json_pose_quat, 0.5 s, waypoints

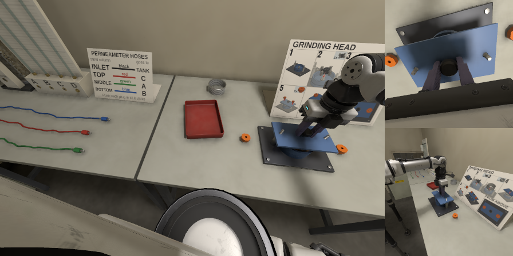R 632 -252 96, 0 0 -100, 16 -99 0, 31. Base. Camera 242 22 490, 59 18 -78, 29 -96 0
{"arm": {"position": [0.632, -0.252, 0.096], "rotation": [0.001, 0.997, 0.079, -0.001], "gripper": 0.031}, "base": [0.000, 0.000, 0.000]}

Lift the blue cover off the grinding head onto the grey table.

{"arm": {"position": [0.630, -0.252, 0.136], "rotation": [0.001, 0.997, 0.079, 0.000], "gripper": 0.000}}
